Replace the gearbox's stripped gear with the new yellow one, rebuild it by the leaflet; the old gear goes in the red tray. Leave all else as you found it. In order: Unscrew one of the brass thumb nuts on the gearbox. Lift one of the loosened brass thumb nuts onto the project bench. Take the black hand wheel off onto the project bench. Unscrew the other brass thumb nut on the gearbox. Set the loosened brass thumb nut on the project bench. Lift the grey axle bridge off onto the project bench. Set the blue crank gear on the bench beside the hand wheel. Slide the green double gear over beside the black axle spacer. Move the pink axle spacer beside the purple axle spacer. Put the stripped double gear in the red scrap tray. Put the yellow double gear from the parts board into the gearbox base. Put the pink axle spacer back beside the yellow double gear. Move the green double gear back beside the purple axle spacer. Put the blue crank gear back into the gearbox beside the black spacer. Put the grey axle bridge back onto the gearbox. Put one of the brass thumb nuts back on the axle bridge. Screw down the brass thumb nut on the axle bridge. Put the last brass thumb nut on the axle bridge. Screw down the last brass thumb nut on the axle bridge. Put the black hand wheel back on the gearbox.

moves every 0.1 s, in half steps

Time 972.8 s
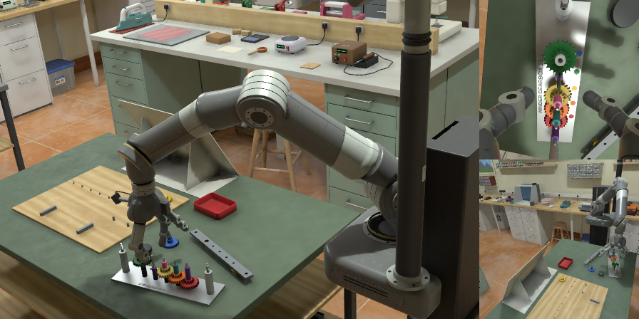C526 R426738607499600501545500589061t500457676i530619662m500541678r470617663e504623565

R534500482499502497500i500505496r500505495
R515502493r500505496
Ri500502499
R502500501
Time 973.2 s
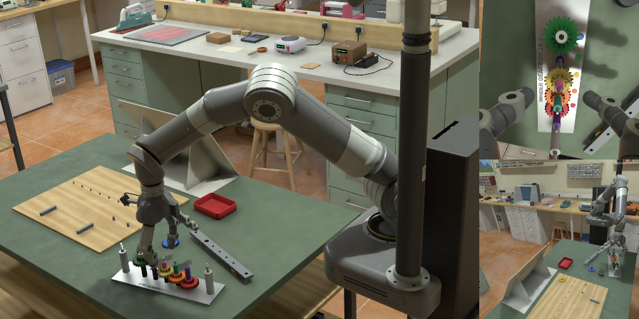C526 R431738604499600500546500589061t500456676i530625657m500541678r470621660e507620564

Rr500504496
R500502500t500504500m500496500r500502498
R499514502t500505500m500495500r500502498
R499528502m500495500
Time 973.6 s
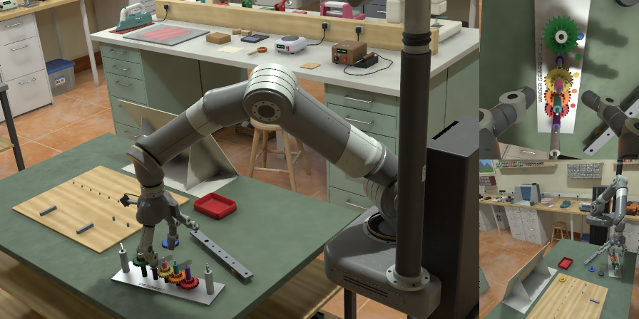C526 R431739604500600500546500589056t500459676i530623658m500538678r470622660e506621564

R500534500t500505500m500495500
R500530500t500505500m500495500
R501518498t500505500m500495500
R501506498t500505500m500495500
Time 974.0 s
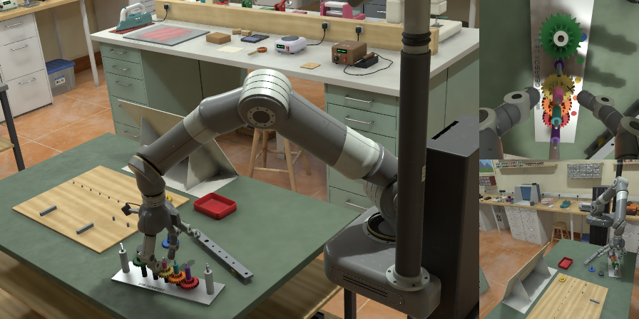C526 R431745604500600500546500589045t500464676i530623658m500533678r470622660e504623564

Rt500505500m500495500
Rt500505500m500495500
Rt500505500m500495500
Rt500504500m500495500
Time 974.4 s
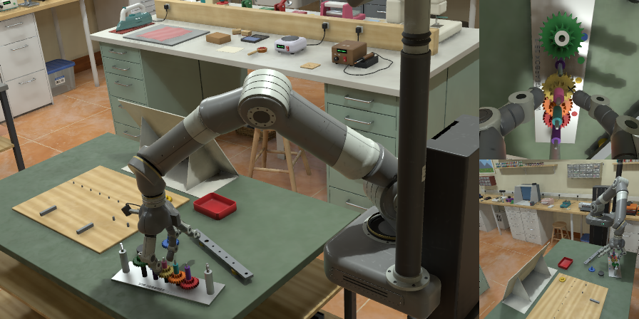C526 R431745604500600500546500589034t500470676i530623658m500527678r470622660e504623564

Rt500504500m500495500
Rt500504500m500495500
Rt500504500m500495500
Rt500504500m500495500
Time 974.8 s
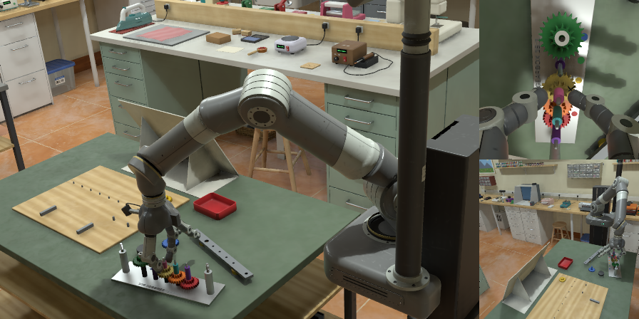C526 R431745604500600500546500589023t500474676i530623658m500521678r470622660e504623564

Rt500504500m500495500
Rt500504500m500495500
Rt500504500m500495500
Rt500504500m500495500
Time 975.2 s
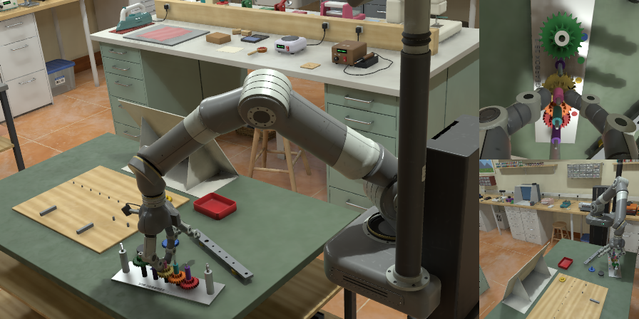C526 R431745604500600500546500589014t500478676i530623658m500515678r470622660e504623564

Rt500504500m500500499
Rt500499500m500498499
R500500500t500502499i500500499m500493497r500502498
Rt500506498i500497503m500487496r500498501
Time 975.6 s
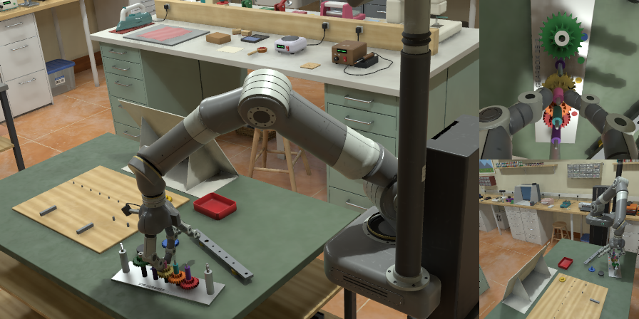C526 R431745604500600500546500589012t500480676i530623659m500515678r470621660e504623564

R500498500t500509497i500493506m500484494r500494505
R500486500i500492506r500493506
R500472500t500509497i500491506r500494504e508492494
R500462500i500493505r500495503e513488494
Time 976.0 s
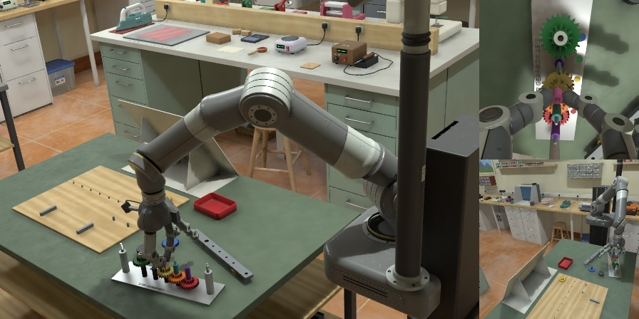C526 R431742605500600500546500589009t500481675i530612667m500513678r470612667e505622563

R497460501i500492505r500495503e511488500
R481468510i500492505r500493504e498500506
R466482518r500492505
R464496519i500495503r500493504
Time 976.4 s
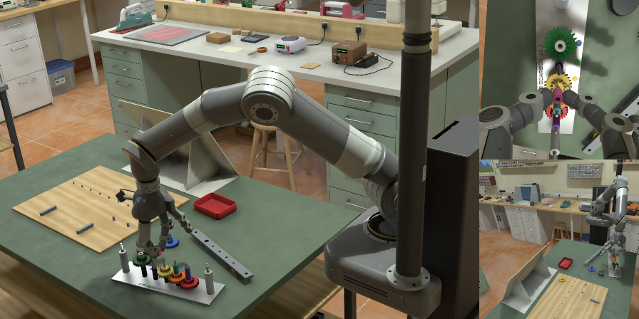C526 R427735606500600500546500589009t500481675i530604672m500513678r470604672e505622564

R469502515
R485502507
Ri500498501r500497501
hold
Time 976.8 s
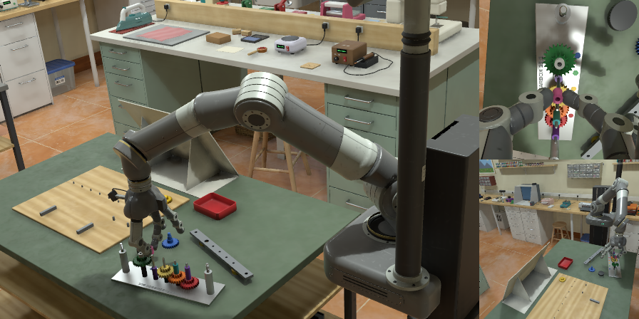C526 R423736608500600500546500589009t500481675i530601674m500513678r470600674e502625566

hold
R499504502i500499500r500497501
R499510502
R499514502i500498501r500497501
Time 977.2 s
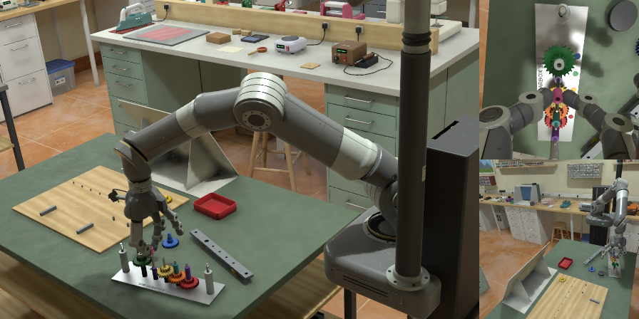C526 R423737609500600500546500589009t500481675i530599675m500513678r470596676e501626566

R500514500503500499500i500497501
R502510501
hold
Ri500498501
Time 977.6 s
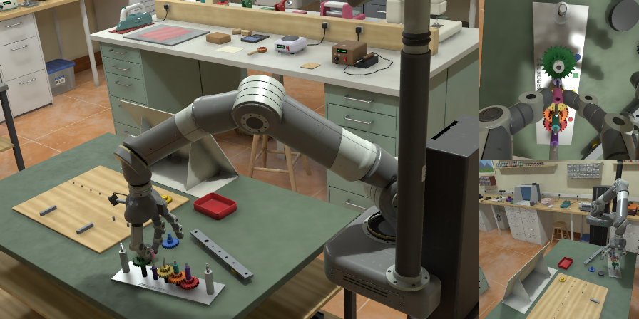C526 R423739609500600501546499589009t500481675i530596676m500513678r470594676e501627566

hold
R500502500
R500512500
R500524500
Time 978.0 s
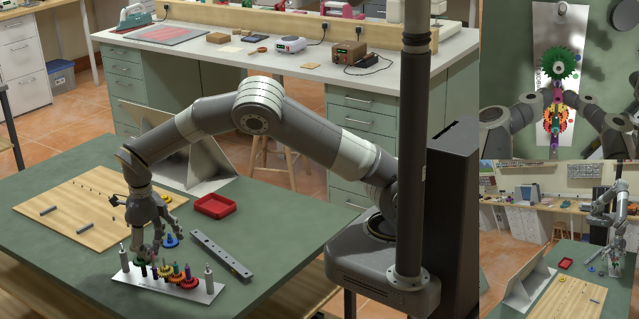C526 R423741609500600501546499589009t500481675i530594677m500513678r470594676e500627566

R500530500
R500530500
R500524500
R500518500
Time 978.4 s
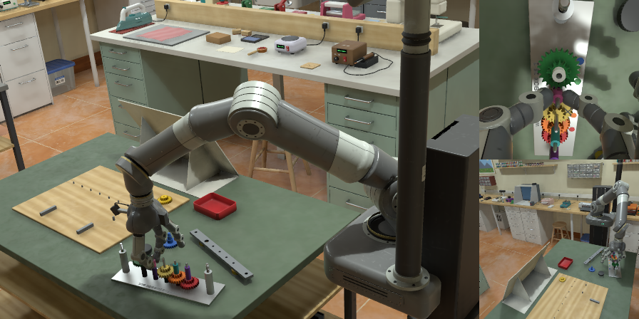C526 R423747609501600501546499589009t500481675i530594677m500513678r470594676e498630566

hold
hold
hold
R500500500
Rt500508497
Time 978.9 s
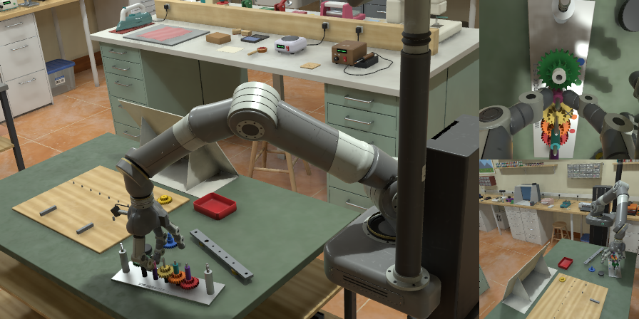C526 R423748609500600501546499589009t500481675i530594677m500513678r470594676e498630566

Rt500497502i500505497m500498500r500505498
Rt500471508i500515492m500527507r500514493
Rt500448507i500520488m500548507r500520489
Rt500437500i500520487m500568500r500516490
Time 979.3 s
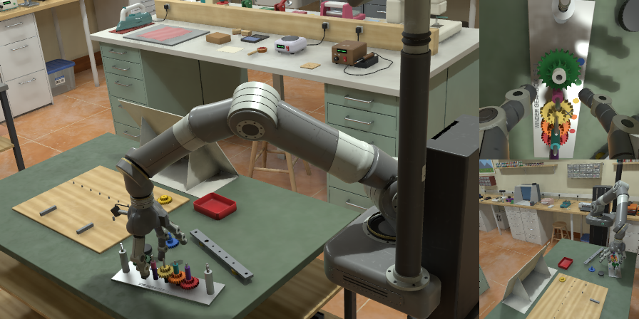C526 R423748609500600501546499589077t500447684i530610668m500547686r470611668e498630566

Rt500452494i500516489m500550495r500516489
Rt500471492i500511492m500532492r500512490
Ri500506495
Rt500493497
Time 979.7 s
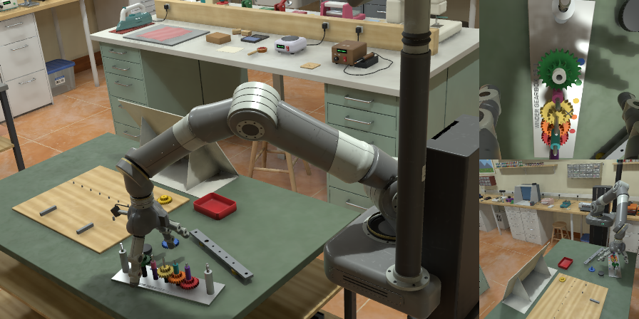C526 R423748609500600501546499589152t500410677i530623658m500589678r470624657e498630566

R500498500t500500498m500498499
R500492500t500509499m500488500
R500486500t500510499m500488500
R502482501t500510499m500489499
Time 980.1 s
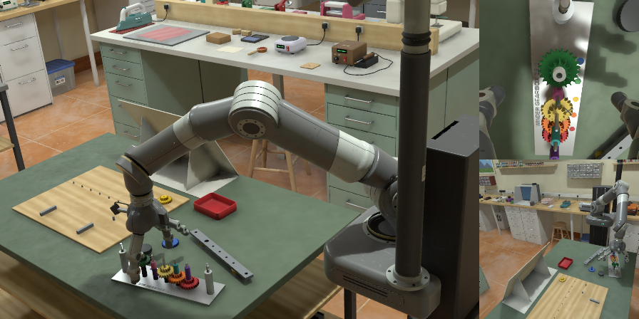C526 R423745609500600501546499589136t500419676i530622660m500578678r470625657e498630566

R502482501t500508500m500489500
R505484498500504500500t500507500m500488500
R508484496500508500500t500506500m500488500
R510482495500510500500t500507500m500488500
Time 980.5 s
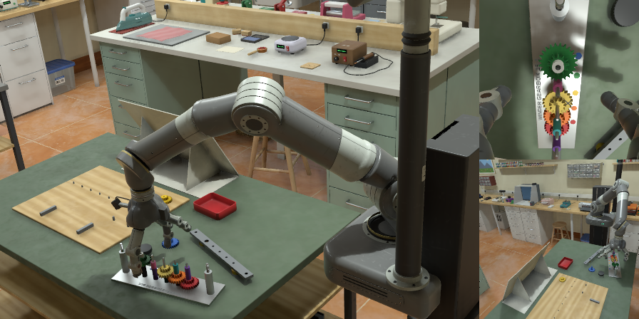C526 R424742608500600501549499587113t500427676i530622660m500563678r470625657e500627565

R512482496500510500500t500507499m500488500
R513486494501512498500t500508499m500488500
R513490492501512498500t500509499m500488499
R513496492501512498500t500509500m500488493
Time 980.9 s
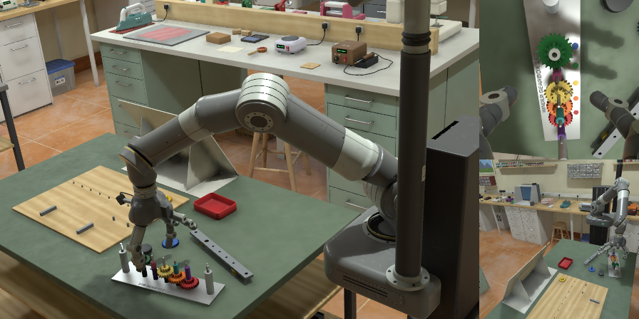C526 R427739607501600502557498582089t500436676i530622660m500548677r470625657e503625563

R515500495501514498500t500510500m500488488
R515502493501514498500t500510500m500487484
R513502492503510499500t500510500m500489489
R510506495503508497500t500510498m500490494
